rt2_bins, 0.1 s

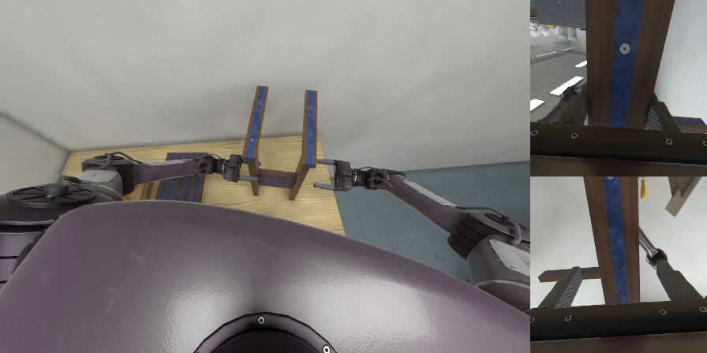R 465 -103 276, -12 99 1, -99 -12 0, 94. L 436 137 231, 11 -99 0, 99 11 0, 64. Base. Camera 116 16 892, 42 11 -90, 25 -97 0

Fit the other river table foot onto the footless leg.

0 127 137 129 128 128 128 36 128 128 128 128 128 128 130 128 128 128
